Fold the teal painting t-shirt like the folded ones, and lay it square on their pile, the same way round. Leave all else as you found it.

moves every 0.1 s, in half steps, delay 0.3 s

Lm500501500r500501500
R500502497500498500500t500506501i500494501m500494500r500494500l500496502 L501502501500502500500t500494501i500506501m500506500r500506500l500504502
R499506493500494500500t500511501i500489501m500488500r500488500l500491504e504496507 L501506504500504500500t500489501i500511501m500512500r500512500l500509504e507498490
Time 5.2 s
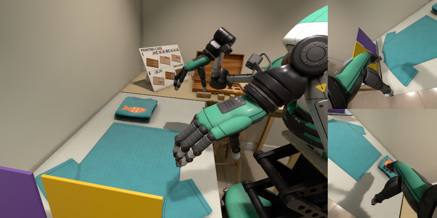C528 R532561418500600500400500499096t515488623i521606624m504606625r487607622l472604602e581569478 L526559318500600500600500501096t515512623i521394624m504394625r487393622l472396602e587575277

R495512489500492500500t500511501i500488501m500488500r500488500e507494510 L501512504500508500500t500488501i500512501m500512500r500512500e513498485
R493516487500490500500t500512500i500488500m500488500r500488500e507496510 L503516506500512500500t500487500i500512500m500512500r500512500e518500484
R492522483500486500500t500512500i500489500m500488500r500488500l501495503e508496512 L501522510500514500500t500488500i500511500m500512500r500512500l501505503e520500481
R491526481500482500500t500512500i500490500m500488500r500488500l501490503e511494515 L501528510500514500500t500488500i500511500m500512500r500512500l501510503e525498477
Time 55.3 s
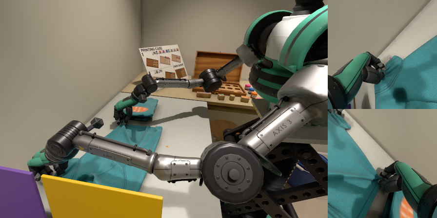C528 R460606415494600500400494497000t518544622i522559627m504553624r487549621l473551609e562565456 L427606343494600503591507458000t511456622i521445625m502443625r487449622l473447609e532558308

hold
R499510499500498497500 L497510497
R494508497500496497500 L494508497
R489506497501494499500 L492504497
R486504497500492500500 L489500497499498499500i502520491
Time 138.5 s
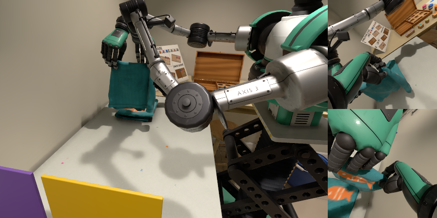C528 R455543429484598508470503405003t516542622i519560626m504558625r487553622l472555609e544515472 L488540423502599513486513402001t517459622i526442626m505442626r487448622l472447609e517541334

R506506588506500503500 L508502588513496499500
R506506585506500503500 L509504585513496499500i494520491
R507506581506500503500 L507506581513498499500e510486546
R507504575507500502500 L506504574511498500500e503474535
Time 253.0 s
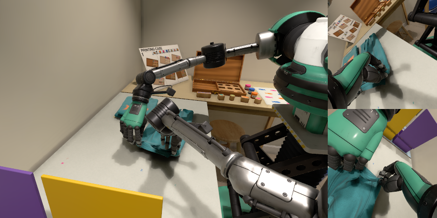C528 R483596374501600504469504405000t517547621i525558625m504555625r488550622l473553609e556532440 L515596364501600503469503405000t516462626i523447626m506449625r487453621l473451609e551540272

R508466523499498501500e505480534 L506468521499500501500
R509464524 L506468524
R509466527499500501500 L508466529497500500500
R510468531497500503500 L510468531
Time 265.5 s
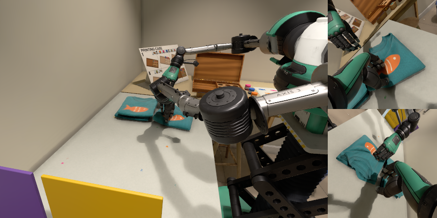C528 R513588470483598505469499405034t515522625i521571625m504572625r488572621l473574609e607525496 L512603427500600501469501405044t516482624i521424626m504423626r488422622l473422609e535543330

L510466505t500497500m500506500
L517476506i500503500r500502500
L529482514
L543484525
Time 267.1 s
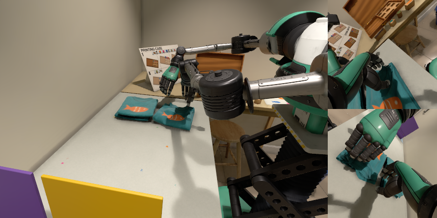C528 R513588470483598505469499405034t515522625i521571625m504572625r488572621l473574609e607525496 L539591447498600495469495405052t515487624i521420625m504419625r488419621l473417609e536536343

L508500512499500501500
hold
hold
hold
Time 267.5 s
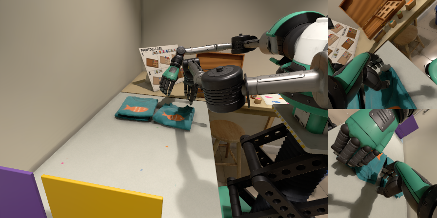C528 R513588470483598505469499405034t515522625i521571625m504572625r488572621l473574609e607525496 L542591452498600493469492405052t515487624i521420625m504419625r488419621l473417609e539536350

R499500496500498500500t500495500i500505500m500505500r500505500l500505500 L500502500t500501500i500499500m500499500r500499500l500499500
R499500493497496500500t500489500i500511500m500511500r500511500l500507500 L499504501500498500500
R498502489496494501500t500486500i500513500m500513500r500513500l500511500 L497506503499498501500
R495504486493492501500 L496508504499498501500
R495506486491490503500e485502495 L496510504497498500500
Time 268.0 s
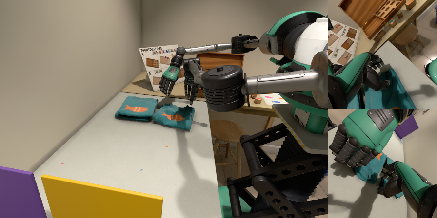C528 R513588470483598505469499405036t515522625i521572625m504573625r488573621l473575609e606525496 L543591452497600492469492405052t515487624i521420625m504419625r488419621l473417609e539536350

R495510486491490503500l500502500 L496512504497498500500
R495512486493490501500i500501500l500502500 L497514506499498501500
R498516483493492501500 L498516504499498501500
R498518486494494503500 L500516503499498501500
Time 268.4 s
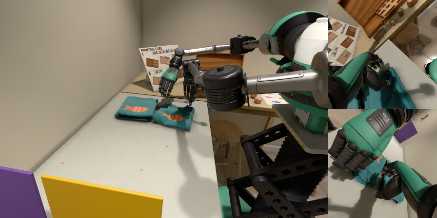C528 R512589467482598499475494403062t515508625i521585625m504585625r488586621l473586609e604526495 L542593453497600491471490405054t515488624i521419625m504418625r488418621l472416609e540536352

R497522491496494501500 L499518501
R499522496 L500518500
R499522496 L501520499
R501526499 L499518499
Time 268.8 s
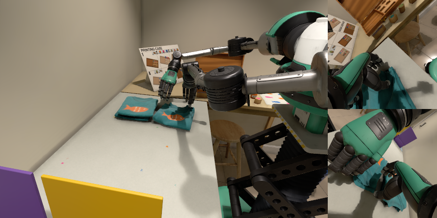C528 R511592463481598493481489402063t515507625i521586625m504586625r488586621l473588609e602528494 L541597454497599489472489405054t515488624i521419625m504418625r488418621l472416609e542537354

R501528499 L499516499e501502501
R500526500 L500514500
R500524500 L501514499
R500520500 L501512499
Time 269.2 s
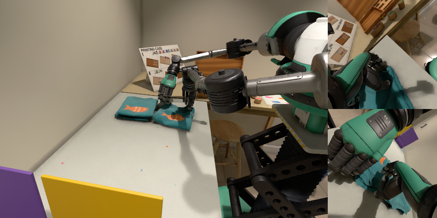C528 R510598463481598491483488402063t515507625i521586625m504586625r488586621l473588609e600531493 L541601454497599489473489405054t515488624i521419625m504418625r488418621l472416609e543539354

R500514500 L500508497
R500506500
hold
hold
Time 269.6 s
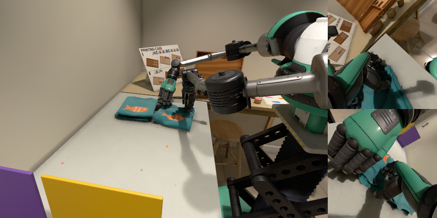C528 R510603463481598491483488402063t515507625i521586625m504586625r488586621l473588609e599533491 L541604453497599489472489405054t515488624i521419625m504418625r488418621l472416609e543539354

R500504500 L501502501
R500514500500500497500 L503508500501500499500
R499516499 L503512500
R500514500501500499500 L501510499
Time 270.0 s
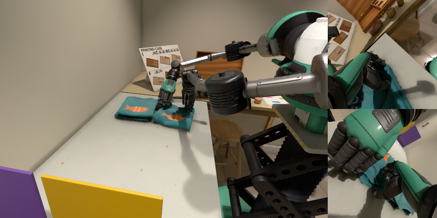C528 R510604463481598491483488402063t515507625i521586625m504586625r488586621l473588609e599534491 L541604453497599489473489405054t515487624i521419625m504418625r488418621l472416609e543540354

Rt500501500
L499508499
Rt501502500
hold
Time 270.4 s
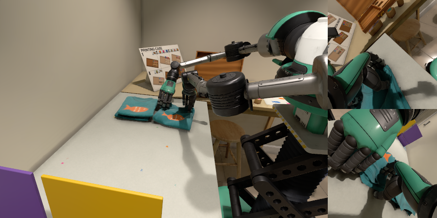C528 R510605463482598493482489402064t515507624i521586625m504586625r488586621l473588609e598534491 L542606453497600490473490404054t514488624i521419625m504419625r488418621l472416609e544541354

hold
R499512499496498498500t500506500i500495500m500495500r500495500l500495500 L499508496t501495500i500504500m500505500r500505500l500505500
R499510496493498498500 L497506491496500501500t501490500i500505500m500502500r500506500l500506500
R497510494i500495500m500495500r500495500l499496500 L496506490t502478497i500512499m500505499r500506500l500505500
Lt503466491i500519497m500508498r500504500l500504500
Lt502476494i500514498m500508499r500505500l500505500
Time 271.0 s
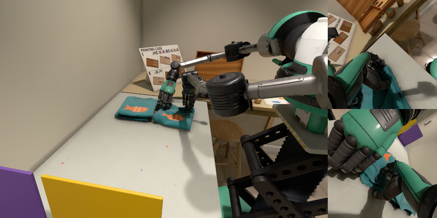C528 R510605463482598493483490402063t515507624i521585625m504585625r488585621l473587609e598534490 L542606453497600491472490404053t514487624i521419625m504420625r488419621l473418609e543541354

Rt500502500 L497504500t501492499i500505500m500506500r500507500l500507500
Rt501509500i500496500m500498500r500495500l500494500 Lt500506503i500500501m500504501r500508500l500508500
Rt501520499i499491499m500495499r500494500 Lt500508504i500500501r500507500l500507500
R500512494t502525498i499489499m500494499l500495500 L499504499499500499500
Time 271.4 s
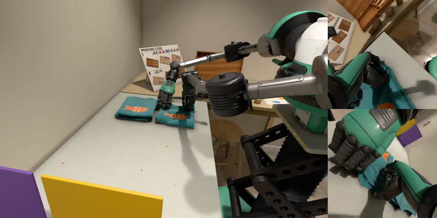C528 R510605462483598492483489402059t515506624i521580625m504580625r488580621l472583609e597535490 L541606452497599489473488405013t516460619i521435623m504428624r488426621l472425609e543541353

R499510487492500500500t503534494i499484497m500490498r500496500l500496500 L497504494497500500500t500507502i500499500r500501500l500501500
R498508483489500500500t504533490i500481496m500487498r500493500l500493500 L495504491494502500500t500510502i500496500m500498500r500496500l500496500
R499504490t502520494m500489499r500491500l500491500 L495504491t500512502i500495501r500494500l500494500
Rt500503500i500492499m500493500r500490500l500490500 L497504494499500501500t500511502r500495500l500494500
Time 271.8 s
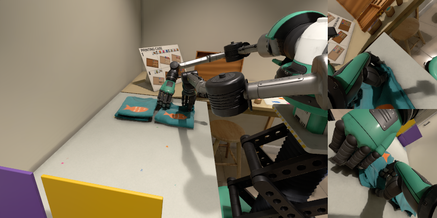C528 R510606462483598491483488402039t514520623i521573625m504576625r488575622l472577609e597535490 L541606452497599489473488405016t515464622i521435625m504432625r488435622l472433609e543541353

Rt499496502i500495500r500492500l500492500 Lt500509501l500497500
Rt499495502i500496500m500496500r500494500l500494500 Lt500508501i501498500
R500506503500500500500t499494502i500497500r500495500l500496500 Li501498500
R500506503t499495502i500499500l500497500 Li500497500
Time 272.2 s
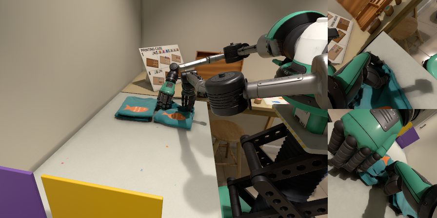C528 R510606459483598486483483403006t517542619i521562623m504564624r488565622l472567610e597536490 L541606451496599487472486405028t515473624i521431625m504430625r488430622l472428609e543540353

Rt499496502m500499501 L499504499497500500500t500496500i500503500m500504500r500505500l500505500
R500506500499502501500t499496502i500502501m500502501r500503500l500503500 L499506496493500501500t500495500
Rt499494501i500505501m500504500r500508500l500508500 L500506494493498501500t500495500i500504500
R500508500499500501500t499494501i501506501m500505500r500509500 L499506496496498501500t501496499i500501500m501500500r500504500l500504500
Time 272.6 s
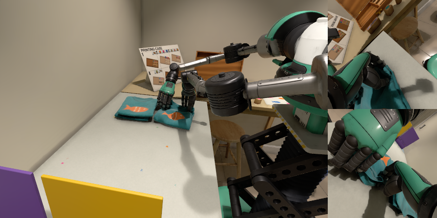C528 R510606459482597486483483403013t516534622i520561624m504562624r488558622l472560610e597536489 L541606451496599487472486405034t515479624i521430625m504430625r488429622l472427609e543540353

Rt500493501i501506500m500504500r500507500l500506500 Lt502482495i500507498m500504499r500504500l500504500
Rt500492502i501505501 Lt503471490i499513496m500507498
Rt499491502 Li499513496m500507498r500502500l500502500
Rt499491502 Lt502486495i500508498m500505499r500503500l500503500
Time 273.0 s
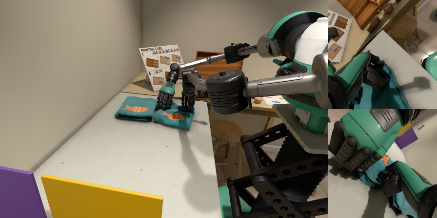C528 R510606459481597485483481403018t515532623i521564625m504565625r488565622l472567610e597536490 L541606450496599484473483405026t514475624i521434625m504433625r488434622l472432609e543539354

Rt499494502i500499500r500499500l500498500 Lt501492498i500506499
R499508501497500500500t499500501i499494499m500496500r500495500l500495500 L497504497496502501500t503481492i500513496m500507498r500503500l500503500
R496508496494502500500t499501501 L495504491493502504500t503479491m501508498r500503500l500503500
R496508493i500495500m500496501r500496500 L495504491494500503500t503482492r500503500
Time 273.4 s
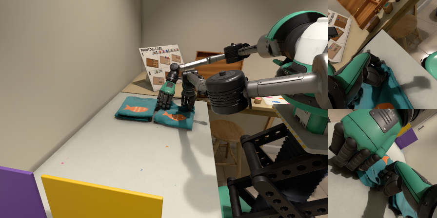C528 R510606459481597485483481403023t516530623i522569626m504568625r488568622l472569610e597536490 L541606450495598483473483405007t515460621i521439623m504438624r488438622l472436609e543539354

R497510494497500500500t500507498i500496499m500499499r500496500l500497500 Lt502485494i499512497l500502500
Rt502521493i500489497m500495498r500495500l500496500 Lt501487495i499510497m500506498r500503499
Rt503527489i499486495m501493497l500496500 Lt501490497i499509498m500505499r500503499l500502500
Rt502517493i499490496m500494498 Lt500494498i500506498m500504499
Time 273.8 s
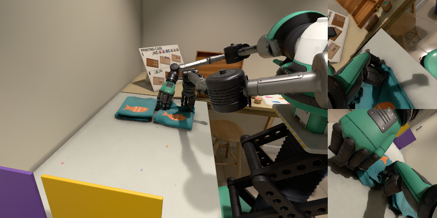C528 R509605458481597483482479404017t515531624i521563625m504564625r488563622l472565610e597537489 L540606449494598480473479406005t516460621i521439624m505439625r488441622l472440609e543539355

R500504503t501511496i500492498m500496499r500499500 Lt500497500i500505499m500503499r500503500
R500504500t502515493i500489496m500494498r500499500l500499500 L497506497t501492498i500507498m500504499l501501500
R500506494500500500500t503525488i499483494m501491497 L496506496496500501500t502481492i499513496m500507497
R500506492497500500500t503526487i499483493r500498500l500498500 L496506493494500503500t504471486i499518493m500510496l500501500
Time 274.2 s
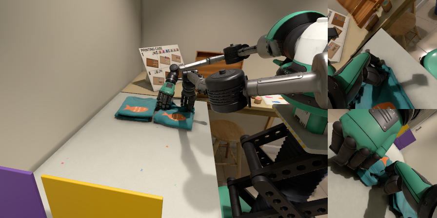C528 R509606457481596482483478404005t516541621i520560624m504562624r488558622l472560610e597537489 L540606449494598480473479406007t516461622i521440625m505440625r487443622l472442609e543539354

R499506493m500491497 L496506493t504471486
Rt504526486i500482493 Li500518493r500502499l500501500
Rm500490496r500499500l500499500 Lt504472485i500519492m500510496r500503499l500501500
Ri499481493 Lt504471485i499520492m500511496l500502500
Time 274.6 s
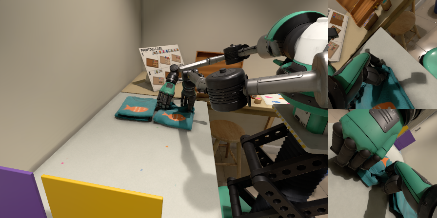C528 R509606456481596480483477404003t516542622i520560625m504561625r488557622l473559610e597538489 L540606448493597478473477406004t516460622i520441625m504441625r487444622l472443609e543538355

Rr500499500
Rt503527486l500499500 Lr500503500
Ri499481492m501490496r500499500 Li498521492m501511496l500501500
Lt503470484m501511495
Ri500480492l500499500 Ll500501500
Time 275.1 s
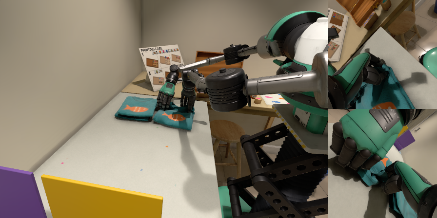C528 R509606456481596480483477404003t516542622i520560625m504560625r488555622l473557610e597538489 L540606448493597478473477406003t516460623i522441625m503442625r487445622l472445609e543538355

Lt503469484m501512495r501503499l500501500
Li497521491
R500506500501500499500r500499500 L499506496l500501500
R500498500504500499500 L499500496501500499500t504468484
R500490497m500489496 L497492497503500497500
R499480496507502499500t504528485 L497482497506500497500
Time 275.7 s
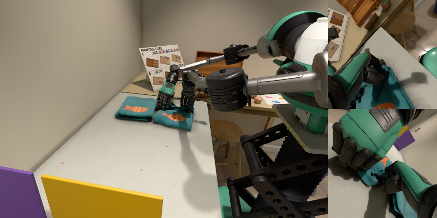C528 R509606456481596480483477404003t516542622i521560625m504560625r488555622l473556610e597538489 L540606448493597478473477406003t515460623i517442625m503444625r487448622l472447609e543538355

R499472496510502499500t503525488i499482493m500491496 L499470496509500497500i504522491l500501500
R499466496511502498500t502517493i499486495m501493497l500499500 L499462493509500497500m502511495r500502500
R499464493511502498500t501511497i500489497m501495499 L497460491510500496500
R497462491511502498500t501511496m500495498r500499500 L496460490510500496500
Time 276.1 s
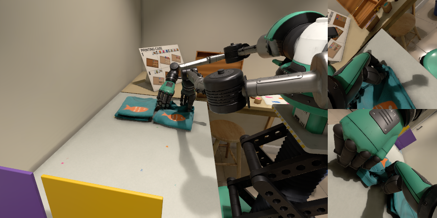C528 R509603456481597484482481404003t516542622i521560625m504560625r488554622l473556610e598536490 L539603447495598481473481406001t516459623i516441625m503444625r488448622l472447609e541538353

R495460489511502498500m500494498 L496460487511500498500
R495460486511500498500t501513495l500499500 L496462484511500498500
R495464483511500498500i499489496 L495462483510500496500
R495468483510502499500 L495466483509500495500
